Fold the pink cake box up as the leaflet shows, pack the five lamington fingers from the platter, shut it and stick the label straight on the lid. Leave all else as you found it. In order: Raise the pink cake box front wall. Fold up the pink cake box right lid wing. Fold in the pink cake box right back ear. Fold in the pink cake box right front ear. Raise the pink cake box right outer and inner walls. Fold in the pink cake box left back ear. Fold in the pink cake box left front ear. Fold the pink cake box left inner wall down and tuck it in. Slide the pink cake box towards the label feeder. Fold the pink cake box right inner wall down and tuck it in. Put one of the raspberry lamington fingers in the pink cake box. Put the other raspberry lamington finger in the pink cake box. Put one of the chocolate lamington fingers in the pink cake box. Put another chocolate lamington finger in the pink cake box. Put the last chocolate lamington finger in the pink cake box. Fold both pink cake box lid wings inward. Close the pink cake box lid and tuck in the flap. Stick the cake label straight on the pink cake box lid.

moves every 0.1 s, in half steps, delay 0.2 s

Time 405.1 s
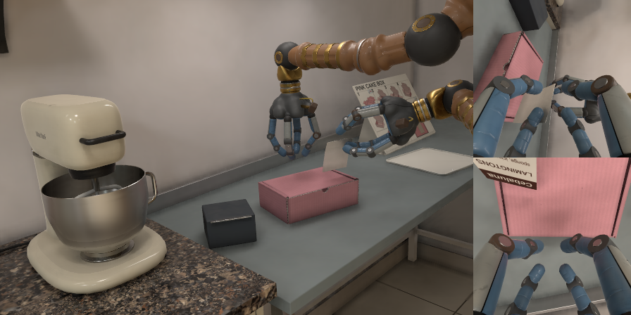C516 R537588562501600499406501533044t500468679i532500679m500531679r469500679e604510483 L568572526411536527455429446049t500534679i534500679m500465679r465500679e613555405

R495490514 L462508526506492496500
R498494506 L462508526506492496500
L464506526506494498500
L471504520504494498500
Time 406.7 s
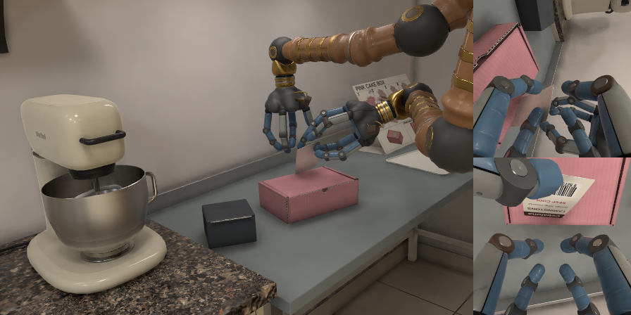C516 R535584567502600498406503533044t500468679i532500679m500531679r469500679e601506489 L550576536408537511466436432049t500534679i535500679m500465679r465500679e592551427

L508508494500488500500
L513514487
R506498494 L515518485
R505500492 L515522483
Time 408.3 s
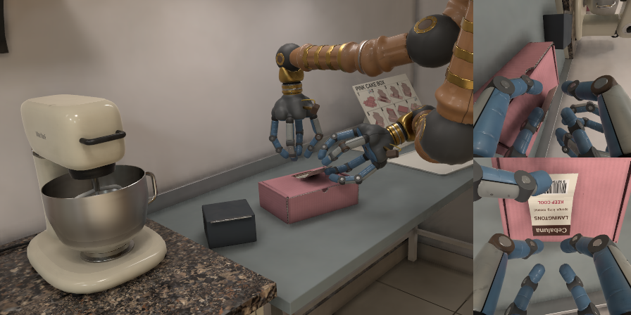C516 R539589559502600498406502533044t500468679i532500679m500531679r469500679e605512481 L557592530407537498475436428049t500534679i535500679m500465679r465500679e593550433

hold
hold
R502498498500494500500t500502500i498500500m500499500r501500500 L502498496
R504498498500488500500t500503499i495500498m500495498r506500498 L504498494
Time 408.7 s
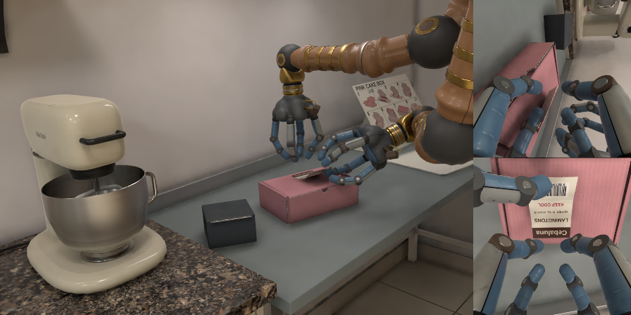C516 R539590559502600498406502534044t500468679i532500679m500531679r469500679e606512480 L557592530407538498475436428049t500534679i535500679m500465679r465500679e593550432

R504500496500484502500t500501500i498500500m500498500r502500500 L504498494
R503502492502480502500t500502499i497500499m500497499r503500499 L504498496
R505504486502476502500t500508497i488500495m500489495r511500495e505506492 L504498496
R507508480502474502500t500503501i497500501m500497501r503500501 L504498496
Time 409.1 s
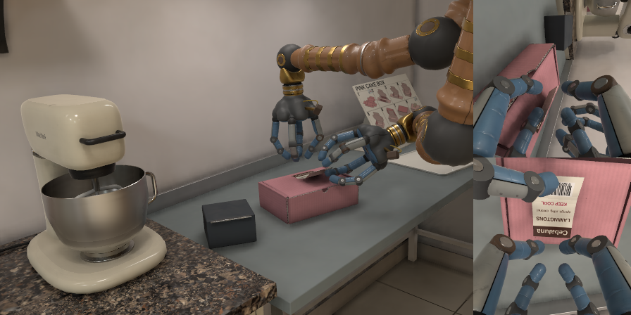C516 R539590559502600498403502526039t500470678i529500678m500528678r472500678e606513480 L557592529407538498475436428049t500534679i535500679m500465679r465500679e594550431

R508510475502474502500t500502502i499500502
R508512475502474500500t500500502i502500503m500502503r499500503
R508516473500474500500t500504500i497500501m500497501r503500501
R510520475500478500500t500505500i495500500m500495500r505500500
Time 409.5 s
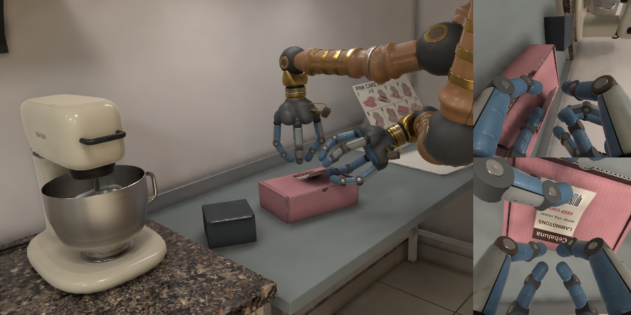C516 R540592555501600500400501507031t500474678i525500678m500524678r476500678e610517476 L558592528407538498475436428049t500534679i535500679m500465679r465500679e594551431

R508522475500482502500t500505500i495500500m500495500
R511522477500486502500t500505498i492500496m500492496r508500496
R509516485t500511494i483500491m500484491r517500491
R505512492t500500501i500500501m500500501r500500501
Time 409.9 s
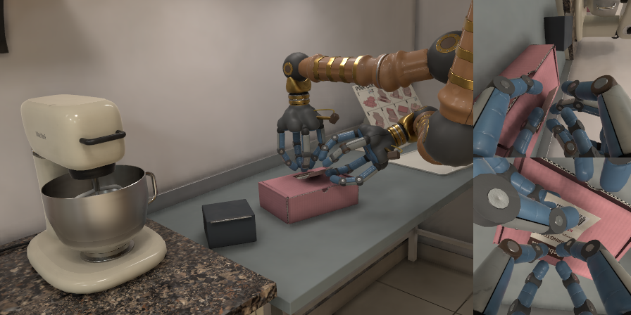C516 R542596549500600500401500490023t500479679i521500679m500521679r479500679e614521473 L558592528407538498475436428049t500534679i535500679m500465679r465500679e594551431

R502508496t500497502r495500503
R502508498t500495503
R502506498
R502506498
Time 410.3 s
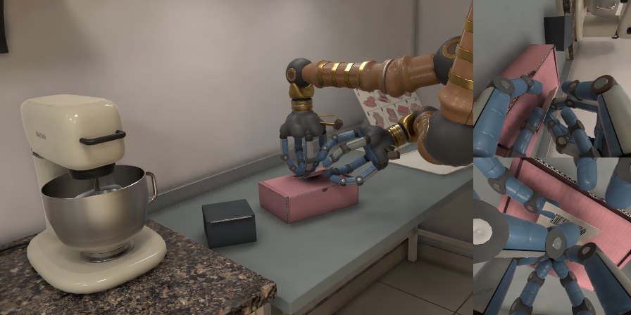C516 R543599547500600500401500487015t500482678i516500677m500516677r484500677e616523472 L558592528407538498475436428049t500534679i535500679m500465679r465500679e594551431

Ri504501501
R502506498m500502500
Rt500499501i505501502
Rr499500501
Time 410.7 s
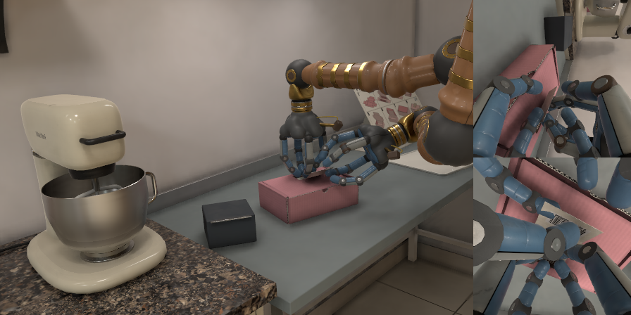C516 R542600547500600500401500487018t500481678i517500678m500518679r481500678e616523473 L558592528407538498475436428050t500534679i535500679m500465680r465500679e594550431

Rm500502501
Ri505500503
Rr498500501
Ri506500503
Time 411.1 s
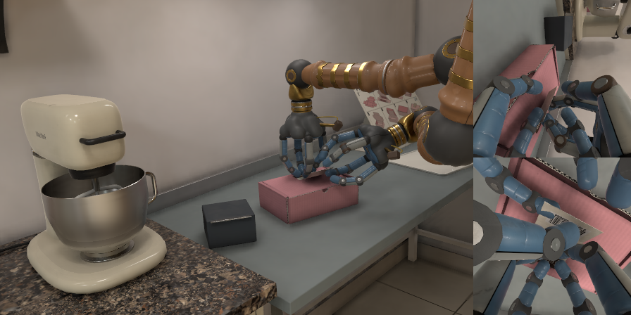C516 R542600547500600501401500487019t500481679i518500678m500520678r481500678e616523473 L558592528407538498475436428050t500534679i535500679m500465680r465500679e594550431

hold
hold
Ri507501503r497501501
hold
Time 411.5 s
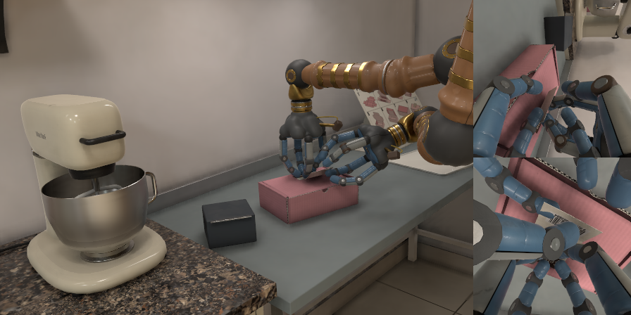C516 R542600547500600501401500487020t500481679i518500678m500520679r481500678e616523473 L558592528407538498475436428050t500534679i535500679m500465680r465500679e594550431

Rt500498501i508501503 L500498498
hold
Ri508501504r497500502
Rm500501501 Lm501501499
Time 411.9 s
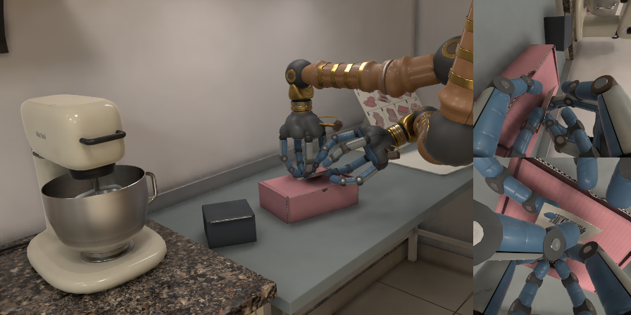C516 R542600547500600500401500487020t500481679i518500678m500520679r481500678e616523473 L558592528407538498475436428050t500534679i535500679m500464680r465500679e594551431

Ri508500504
Lm500502498
Ri509501504
Lm500503499
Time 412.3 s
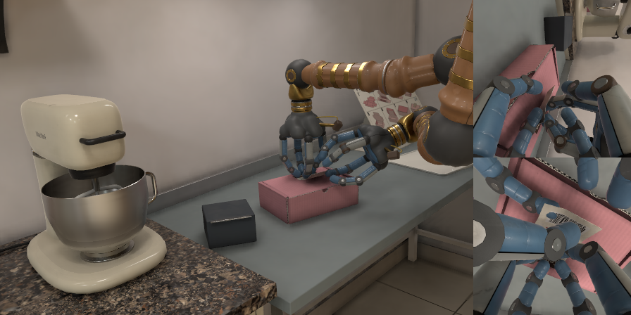C516 R542600547500600500401500487020t500480679i519500678m500520679r481500679e616523473 L558592528407538498475436428051t500534679i535500679m500464680r465500679e594551431

Ri509501504 L504498498m500503499
L506498496
L508498494
Ri510501505r496501502 L510498493
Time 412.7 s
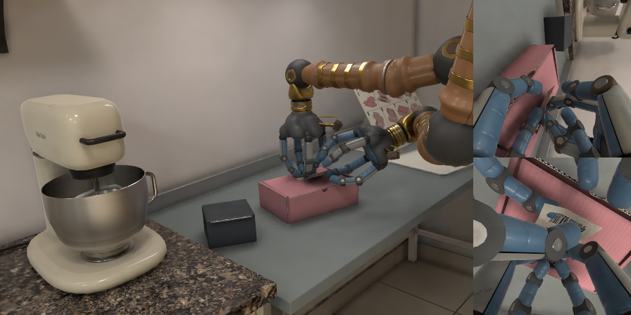C516 R542600547500600500401500487020t500480679i519500678m500519679r481500679e616523473 L558592528407538498475436428051t500534679i535500679m500464679r465500679e594551431

L510498493m500505498
L510498495
L510498495m501506498
Ri509501504 L512496495
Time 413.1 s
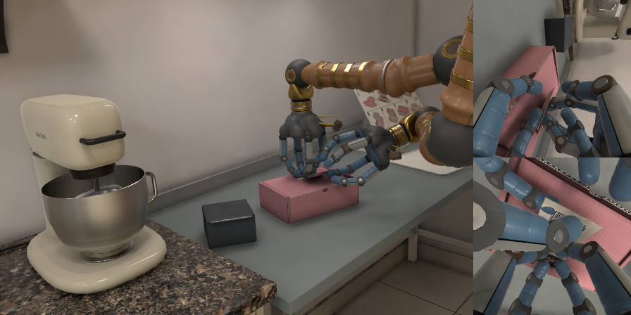C516 R542600547500600500401500487021t500480679i520500679m500520679r480500679e616523473 L559592527407538498475436428052t500534679i535500679m500463679r465500679e594551430

L514496493
Rt500500499 L512498493m502507497
Lm502508497
Ri506502502
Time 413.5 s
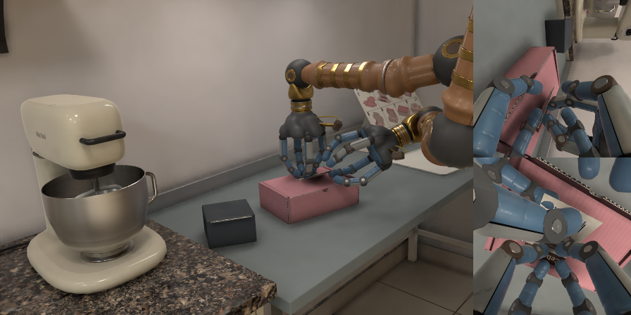C516 R542600547500600500401500487021t500479679i521499680m500520679r480500679e616523473 L560592526407538498475436428052t500534679i535500679m499463680r465500679e595551429

Rt500501500
Ri505502502
Rm499500500 Lm501507497
R504510500i504502501 L504498498
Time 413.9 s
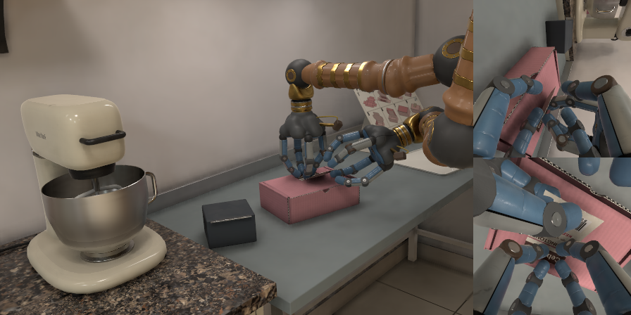C516 R542600547500600500401500487021t500479678i522500680m500520679r480500679e616523473 L561592526407538498475436428050t500534679i535500679m500465679r465500679e595551429

Ri503502501r496500501 Lm500498500
R502512500 Lm499495502
R502514500i502502501
R502514502i502502501 L502498500
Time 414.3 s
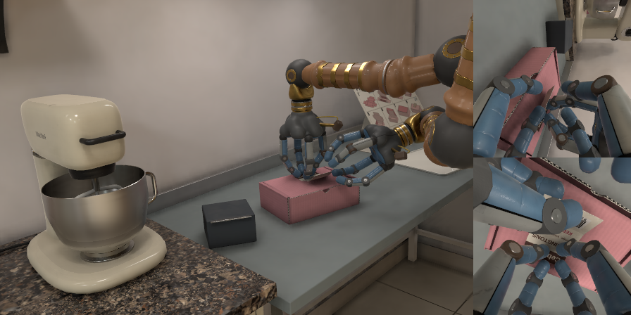C516 R542600547500600500401500487020t500480679i523500680m500520679r481500679e616523473 L561592526407538498475436428044t500534679i535500679m501471677r465500679e595551429

Ri501502501m500501500 L504498498
Rr496501502 L504500496m500499500
Ri500502501 L504500496
L506500496
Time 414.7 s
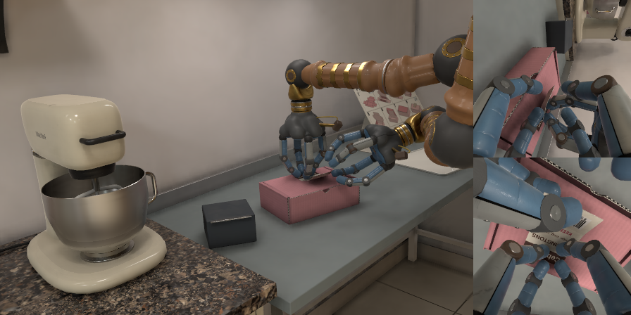C516 R542600547500600500401500487019t500480679i522500679m500519678r480500678e616523473 L562592526407538498475436428048t500534679i535500679m500466679r465500679e595551429

Ri499502501m500501501r496501503 L508500495
L508500494
Rt500500501i498502501m500502501 L506498494
L506500496
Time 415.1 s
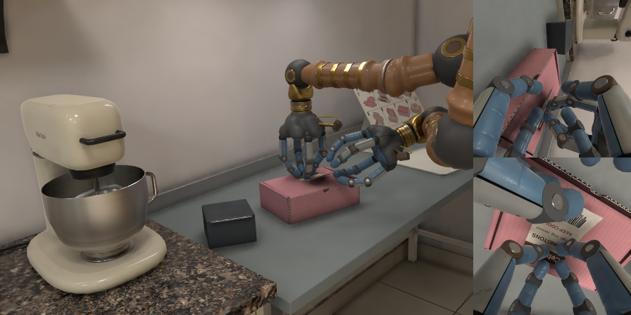C516 R542600547500600500401500487019t500480679i522500679m500519678r480500678e615523474 L562592525407538498475436428049t500534679i535500679m500466679r465500679e596551428

Ri498502500 L506500496
hold
Rt500499500
Ri499502500
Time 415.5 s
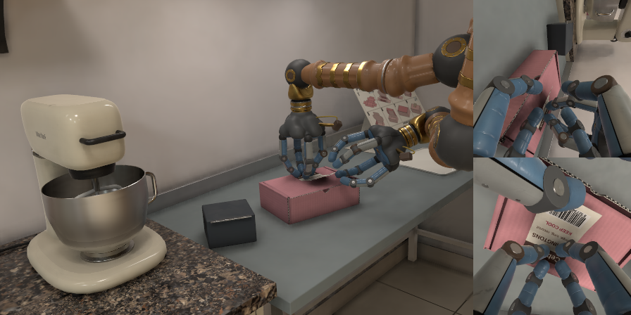C516 R542600547500600500401500487020t500481679i521500680m500520679r481500679e615523474 L564592523407538498475436428049t500534679i535500679m500465679r465500679e597552427

hold
Rt500499500i499501500m499501501r495502503
Ri499501499
L504500498
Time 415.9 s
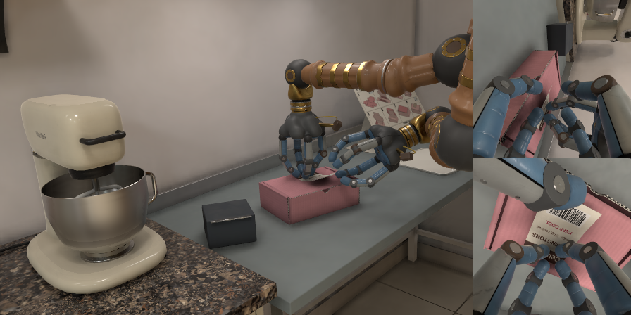C516 R542600548500600500401500487020t500480679i520501679m500520679r481499679e615523474 L564592523407538498475436428049t500534679i535500679m500465679r465500679e597552427

Rm499501501 L506500496
Ri501499500r494503503 L508498494
Rm498501501 L508498494
Rr493503503 L509498491
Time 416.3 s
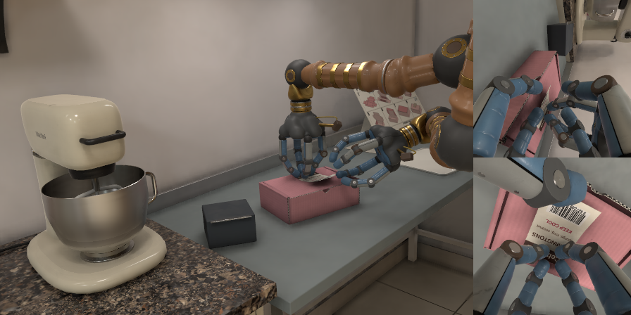C516 R542600548500600501401500487020t500480679i518501679m501519679r481499678e616523473 L564592523407538498475436428049t500534679i535500679m500465679r465500679e597552427

L513496489
L517494487500502500500t500501500i501500500m500499500r499500500
Rm498502501r493504503 L525492484500504500500
L531490478500506500500t500503500i503500500m500497500r497500500
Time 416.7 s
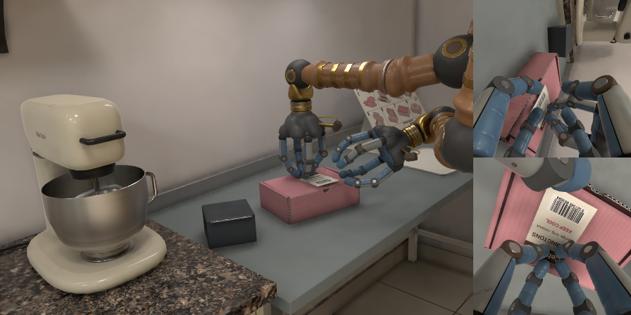C516 R542600548500600501401500487020t500480679i519500679m501519679r481499678e616523473 L566592521407538498475436428049t500534679i535500679m500465679r465500679e598552425

Rm497502501r492504503 L534484470500508500500r498500500
Rr492504504 L530482464500512500500t500503500i503500500m500497500r497500500
L519480459500516502500
Rm497502502r492504504 L509478455500518502500t500502500i503500500m500497500r498500500
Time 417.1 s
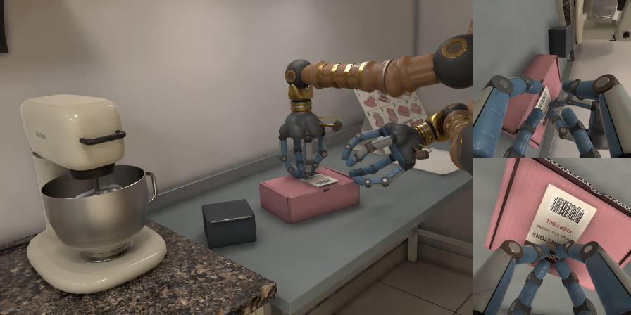C516 R542600548500600501401500487020t500480678i519500679m501520678r481499678e616523473 L572589517408539503471436429054t500537679i537500679m500463679r463500679e603554417

L503476454500520502500m500498500r498500500
L497476452500520504500t500502500i503500500m500497500r498500500
Rr492504504 L491478448500520504500t500502500r498500500
Rt500500501 L481478447502522502500t500503500i502500500m500498500r498500500
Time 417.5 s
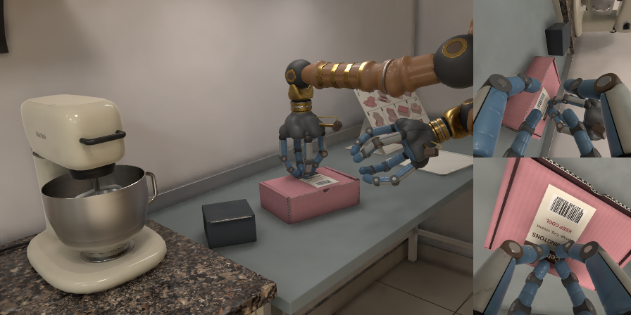C516 R542600548500600501401500487020t500480679i519500679m500519679r481500678e616523473 L575585508409540515461436434059t500539679i539500679m500461679r461500679e620554395

L470478446502522502500t500502500r498500500
L463480446500520504500t500502500i502500500m500498500r498500500
Rr492504504 L453478447500520504500r498500500e510468409
L445478447500520502500t500502500i502500500m500498500r498500500
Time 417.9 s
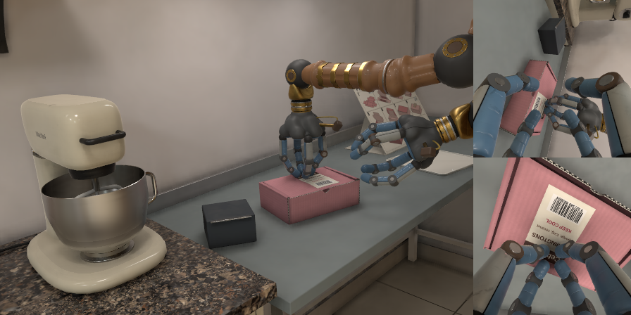C516 R542600547499600501401500487019t500481679i519500679m500519679r480500679e616523473 L570580497413539529451436440064t500542679i542500679m500458679r459500679e632548373

L441480450500520502500
Rt500499500 L445484455502516502500t500502500i502500500m500498500r498500500
L452486465502512502500t500501500
Rm498503501 L466490476500508502500m500499500
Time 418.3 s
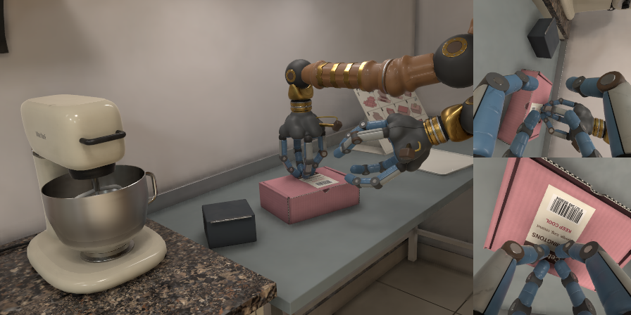C516 R542600547500600501401500487019t500481679i519500679m500519679r480500679e616523474 L559575486418539542443436449068t500544679i544500679m500456679r457500679e634541354

L485494491
hold
hold
Rt500499501r491504504
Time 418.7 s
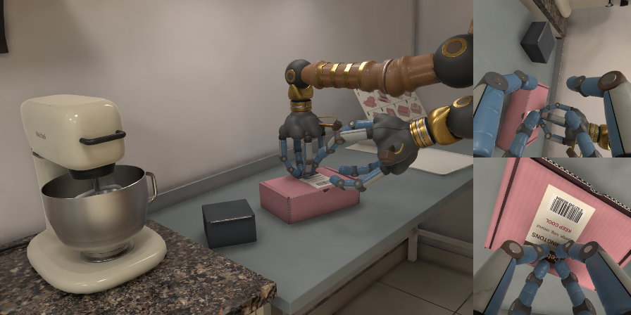C516 R542600548500600501401500487019t500480679i519500679m500519679r481500679e616523474 L551573481421538548440436452070t500545679i545500679m500455679r455500679e633537347

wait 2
Rt500498501
L502500502
Rm499503502
Rr490504504
hold
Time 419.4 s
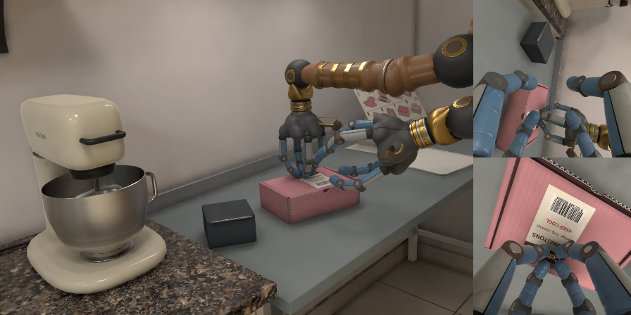C516 R542600548500600501401500487019t500481679i519500679m500520679r481500679e616523474 L551573481421538547441436452070t500545679i545500679m500455679r455500679e633538347

hold
R504512500
R504510500498502500500
R504508500498504500500
R504506500500504500500t500498500
R506506500500504500500r491503504
Rt500498500m500504502
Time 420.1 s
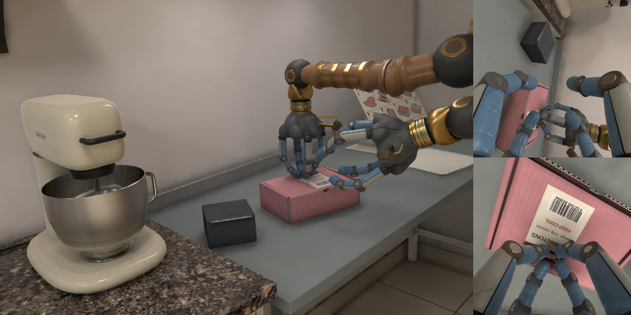C516 R542600547500600501401500489019t500480679i519500679m499519679r480501679e615523474 L551573481421538547441436452070t500545679i545500679m500455679r455500679e633538347

R504506502498502500500t500501500r492502504
hold
Rr493501504
Rm500503501
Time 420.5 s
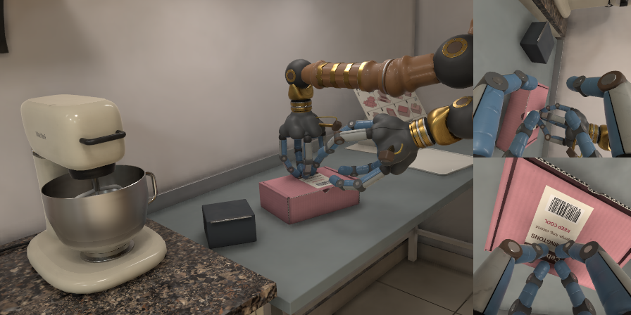C516 R542600547500600501400500491022t500478679i519500679m499520679r479502679e616523473 L551573481421538547441436452070t500545679i545500679m500455679r455500679e633538347

Rr493500504
R504502500m500503501
R504498500
R504494502m501500500r493499503e494494498
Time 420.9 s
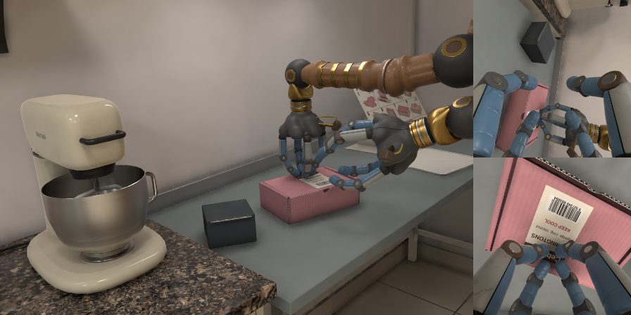C516 R542600548500600501400500491021t500480679i519500679m500521679r480502679e615523473 L551573481421538547441436452070t500545679i545500679m500455679r455500679e633538347

R504490502t500498500i502500500m500500499r492499502
R506488498500506500500i503500500r495499500
R508488495500512500500m500500499r503499497
R510486495500518500500t500494500i507500500m500505500r500499497
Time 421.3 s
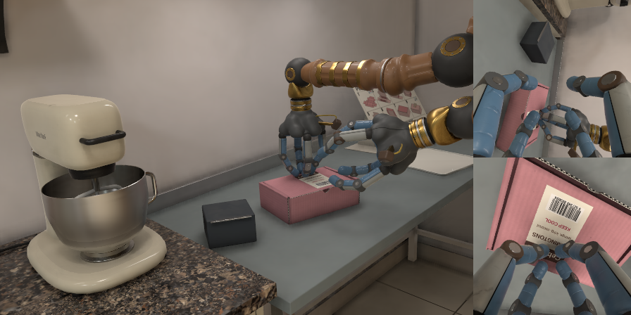C516 R542599548500600500400500491023t500480679i520500679m500522680r473501682e615522473 L551573481421538547440436452070t500545679i545500679m500455679r455500679e633538347

R512482495500524500500t500498500i502500500m500502500r504499497
R513488491500528500500t500494500i507500500m500507500r496500499
R515494489500530500500t500498500i502500501m500502500r499500500
R519500487500530500500t500493500i507500500m500507500r493500500
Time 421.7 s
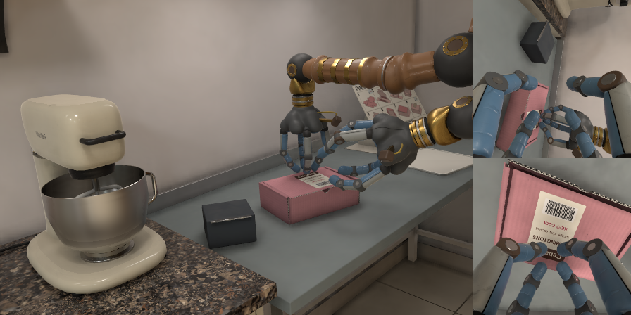C516 R544596547500600500400500504030t500475679i525500679m500525679r474500679e615522470 L551573481421538547441436452070t500545679i545500679m500455679r455500679e633538347

R521502485500526500500t500498500i502500500m500502500r498500500e503498478
R519504487500522498500t500494500i507500500m500507500r493500500
R513502489500516500500t500492500i509500500m500509500r491500500
R508502494500508500500
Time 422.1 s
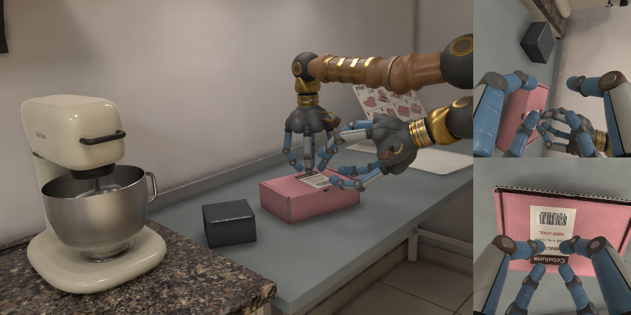C516 R547595544500600501403500526041t500470679i530500679m500530679r470500679e616522465 L551573481421538547441436452070t500545679i545500679m500455679r455500679e633537347

R504500498
hold
hold
R504510500
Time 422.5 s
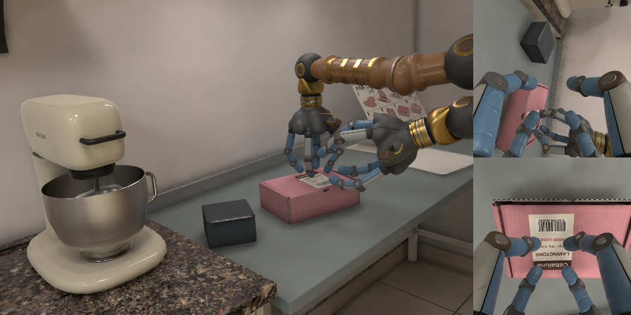C516 R549596542500600501406500533056t500462679i538500679m500538679r462500679e617522463 L551573481421538547441436452070t500545679i545500679m500455679r455500679e633537347

R504520502
R502520502
R502512500
R502508500
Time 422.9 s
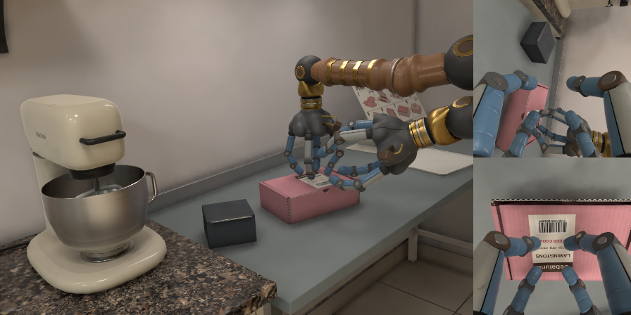C516 R549598543500600501406500533057t500462679i538500679m500538679r461500679e617523464 L551573481421538547441436452070t500545679i545500679m500455679r455500679e633537347

R502508500
hold
hold
Rm500501501r499501501
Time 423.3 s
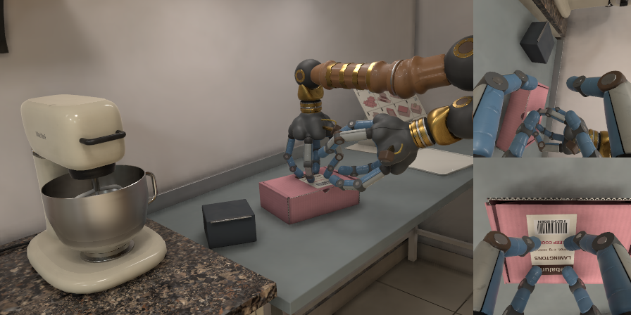C516 R548600543500600501406500533057t500462679i538500679m500538678r462499678e618523465 L551573481421538547441436452070t500545679i545500679m500455679r455500679e633537347

Rm500502501
R504500498
R504494498r499502501
R506486496
R507482490
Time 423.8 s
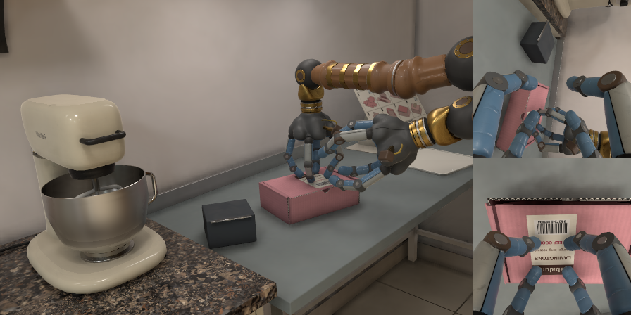C516 R549600543500600501406500533057t500462679i538500679m500539679r461500679e618523464 L551573481421538547441436452070t500545679i545500679m500455679r455500679e633538347

R513486477m500499500r500499500
R518494469
R516504473
R511510483
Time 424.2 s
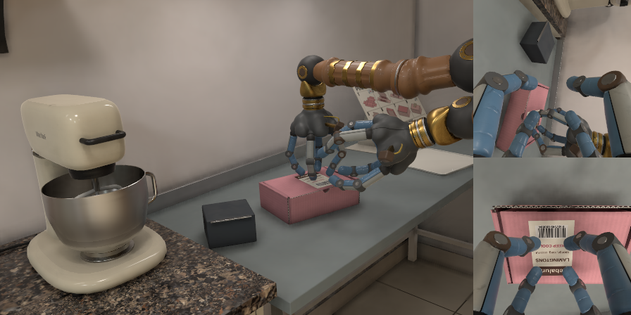C516 R550597539500600501406500533058t500462679i538500679m500539679r461501679e619524462 L551573481421538547441436452070t500545679i545500679m500455679r455500679e633537347

R506512494e498498496
R504512500
R502510500
R502506502
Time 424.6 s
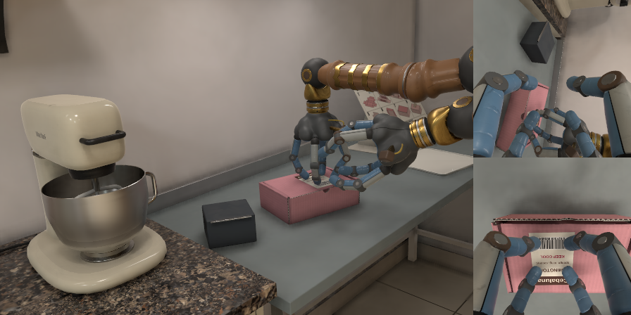C516 R552600536500600501406500533057t500462679i538500679m500538679r461500679e622526459 L551573481421538547441436452070t500545679i545500679m500455679r455500679e633538347

R504506500m500501500
R504506500r500501500
hold
hold
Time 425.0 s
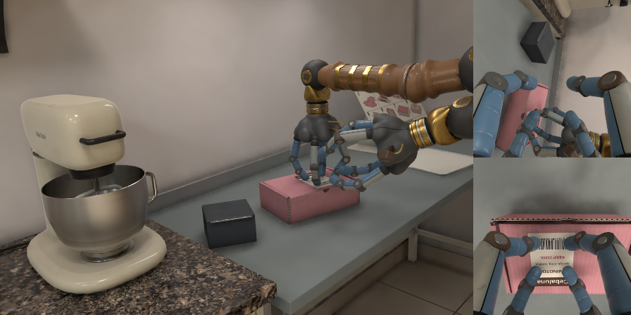C516 R552600536500600501406500533057t500462679i538500679m500538679r461499679e622526459 L551573481421538547441436452070t500545679i545500679m500455679r455500679e633538347

R504498500m499502501
R504490500t500503500i497500500m499499501r502501501
R502482500t500503499i497500499m500498499r503500499
R504478500t500509496i488500495m500488495r512500495
R506484498t500502500i499500500m500498500r502500500
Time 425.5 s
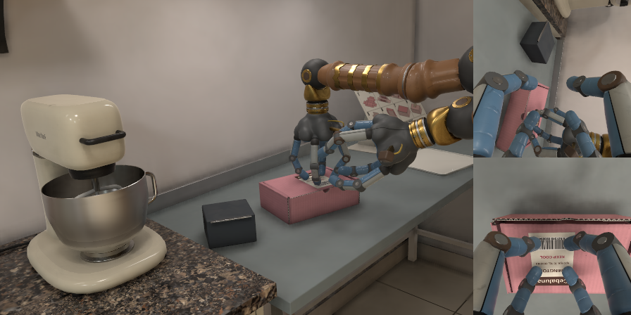C516 R552599536500600501406500533056t500463679i537500679m500538679r462500679e622526458 L551573481421538547441436452070t500545679i545500679m500455679r455500679e633538347

R506490496t500506501i495500501m500494501r505500501
R506494494t500507502i494500503m500494503r506500503
R506498494t500511501i491500501m500490501r510500501
R506502494t500512500i488500500m500488500r512500500
